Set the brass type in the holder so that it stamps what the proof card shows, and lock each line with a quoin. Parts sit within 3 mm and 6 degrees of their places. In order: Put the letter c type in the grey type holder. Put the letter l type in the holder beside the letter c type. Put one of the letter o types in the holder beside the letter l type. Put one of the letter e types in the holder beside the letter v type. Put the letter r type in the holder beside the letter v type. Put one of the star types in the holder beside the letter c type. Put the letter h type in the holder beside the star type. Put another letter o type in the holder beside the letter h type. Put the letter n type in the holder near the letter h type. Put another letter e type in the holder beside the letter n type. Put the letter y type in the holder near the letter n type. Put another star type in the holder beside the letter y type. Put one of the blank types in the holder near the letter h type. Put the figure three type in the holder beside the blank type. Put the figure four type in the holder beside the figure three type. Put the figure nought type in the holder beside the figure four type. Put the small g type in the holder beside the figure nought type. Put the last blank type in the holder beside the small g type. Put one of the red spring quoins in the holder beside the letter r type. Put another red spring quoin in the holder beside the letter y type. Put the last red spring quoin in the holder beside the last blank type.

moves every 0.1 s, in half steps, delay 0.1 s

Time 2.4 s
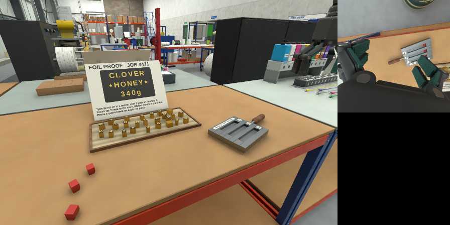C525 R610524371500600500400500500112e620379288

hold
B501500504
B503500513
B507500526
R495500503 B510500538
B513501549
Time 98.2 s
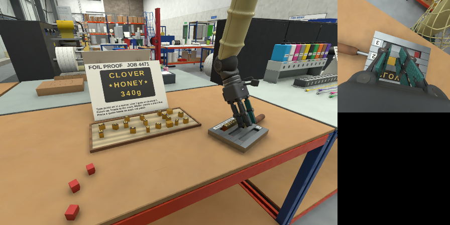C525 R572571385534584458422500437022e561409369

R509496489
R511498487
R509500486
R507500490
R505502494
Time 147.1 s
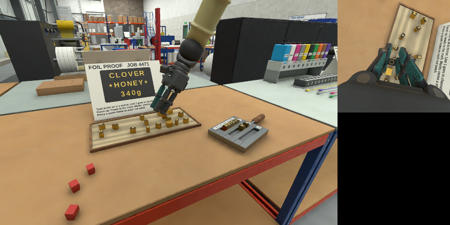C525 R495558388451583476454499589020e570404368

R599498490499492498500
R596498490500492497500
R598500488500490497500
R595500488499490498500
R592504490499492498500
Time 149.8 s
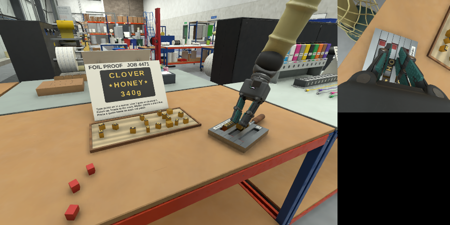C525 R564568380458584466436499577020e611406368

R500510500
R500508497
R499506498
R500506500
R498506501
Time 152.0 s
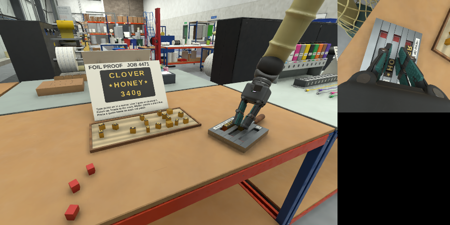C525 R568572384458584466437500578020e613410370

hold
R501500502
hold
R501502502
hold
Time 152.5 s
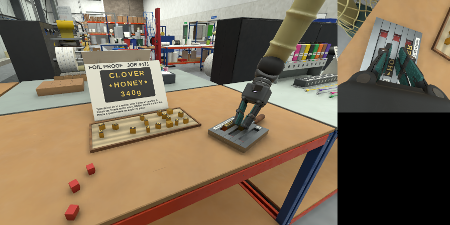C525 R568572384457584466437500578020e613410370

hold
R500500500
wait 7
R502500499
hold
R503500500
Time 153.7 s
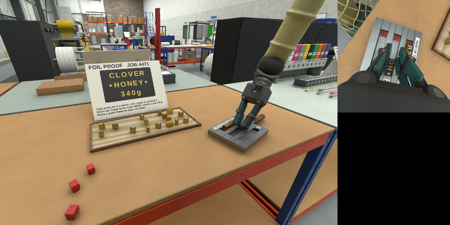C525 R568572384457584466437499578020e613410370

hold
hold
hold
R500500500500500500515
R500500500500500500508
hold
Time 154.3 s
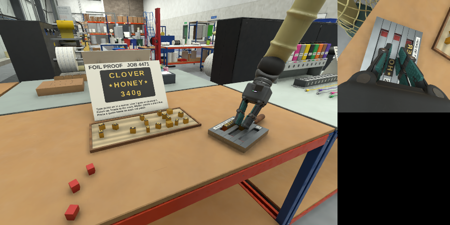C525 R569572384457584466437500578029e613410370

hold
R497498500
R497492500
R499478498
R499464498
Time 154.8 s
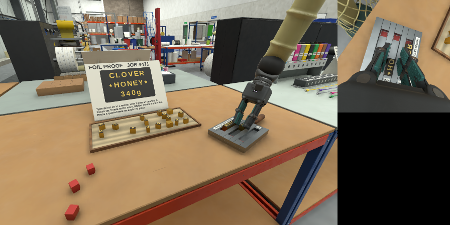C525 R569572385457584466437500578028e613410370

R499468498
R499484498
hold
hold
hold
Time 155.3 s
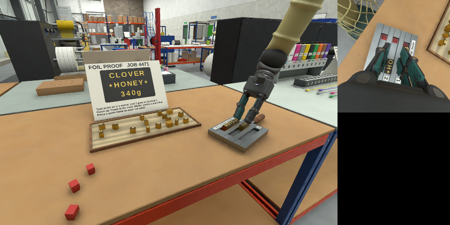C525 R569566384457584466437499578028e612405366

R476492495
R455484493500502500500
R442484495500504500500
R438488496500504500500
R432488495500504500500
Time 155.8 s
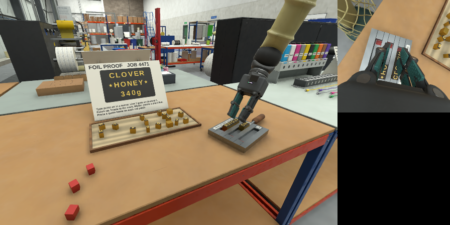C525 R559564384457584467438500579028e606403366

R426488494500506500500
R421488493500506500500
R418488493501506502500
R414490493501506502500
R409490494500506500500
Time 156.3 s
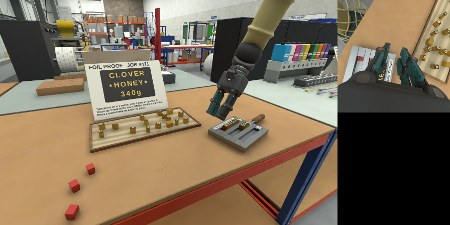C525 R538561382455584469443500582028e595401366

R405492492500506500500
R401494490501506502500
R400494491501508502500
R399496494501508502500
R398496495501508502500
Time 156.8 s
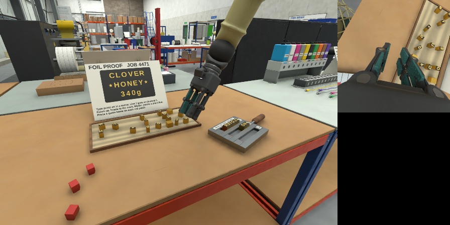C525 R514559380454584471447500585028e581401367

R398496495500508503500
R399496494500506503500
R400498496501506502500
R400502496501508502500
R401504493501508502500
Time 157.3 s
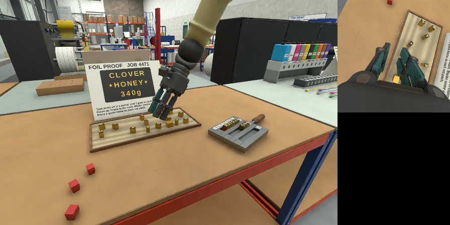C525 R487559378452584474452500588028e563404366

R402504494501506502500
R406504497500506500500
R412504497500506500500
R416506494501506502500
R422506495501506502500
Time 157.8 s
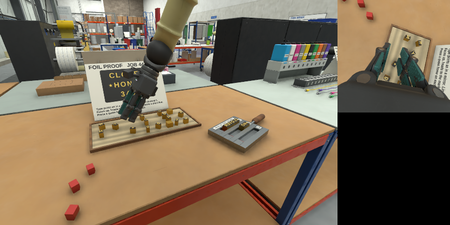C525 R460560377451584477457500590028e544408363

R426508497501506502500
R428508500501506502500
R433508499501504502500
R443510497501504502500
R455510496
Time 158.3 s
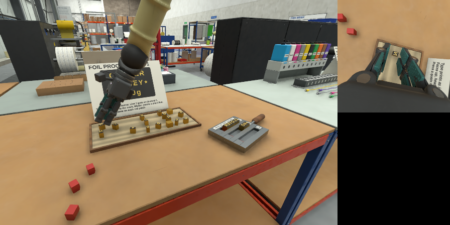C525 R439563375450584479462500592028e526414358

R473510497
R488510501500502500500
R498510501
R500508500
hold
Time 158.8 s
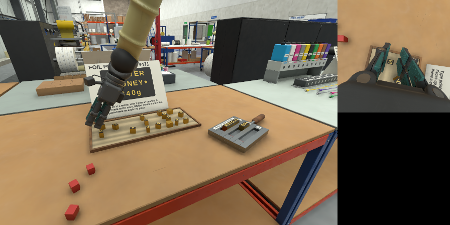C525 R434566375450584480463500593028e523417359

hold
hold
R500508500500502500500
R500518500500504500500
R498526501500504500500
R498528501
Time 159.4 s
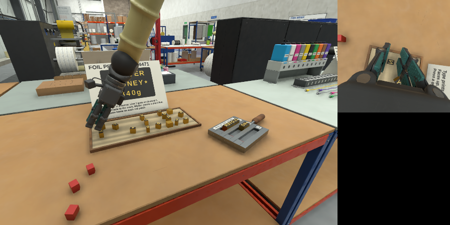C525 R433569375449584481465500594028e523420361

R500526500
R502520499
R500512500
hold
hold
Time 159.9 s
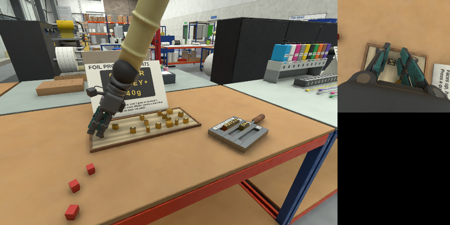C525 R433574375449584482465500594028e523424363

hold
R500500500500500500488
hold
hold
hold
hold
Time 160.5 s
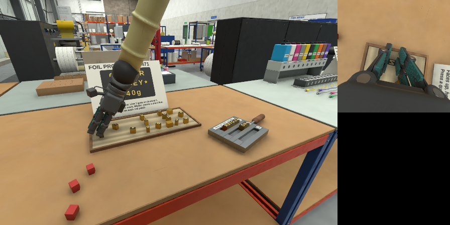C525 R433574376449584482465500594020e523424364

R500500497500500500495
hold
R500500500
hold
hold
R500494500
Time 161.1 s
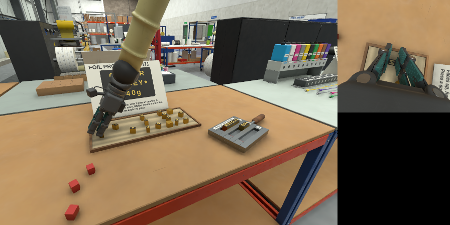C525 R433574375449584481465500594020e523424364

R500486500
R500476500
R500468500
R500464500
R503464500
